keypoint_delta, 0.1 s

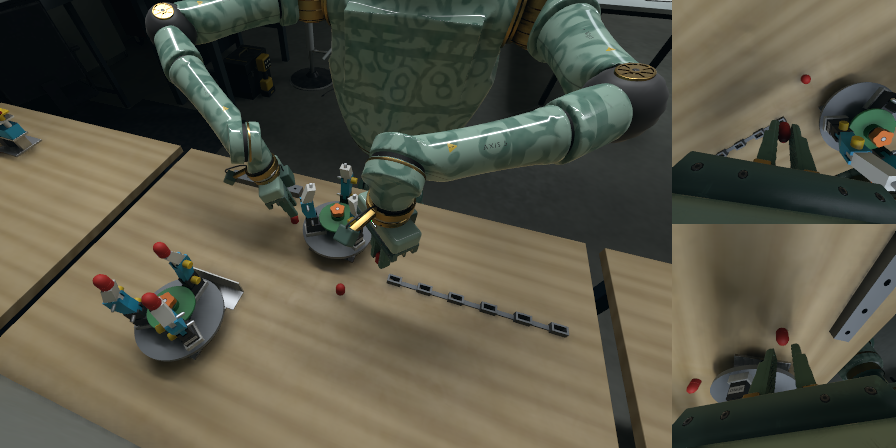R -117 561 495, 30 95 5, -17 0 98, 21. L 72 473 298, 0 100 -1, -44 1 90, 16. Base. Camera 615, -1 79 62, 100 2 0

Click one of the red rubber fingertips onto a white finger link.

R500500500 L482446535511500488496500516 B500500500
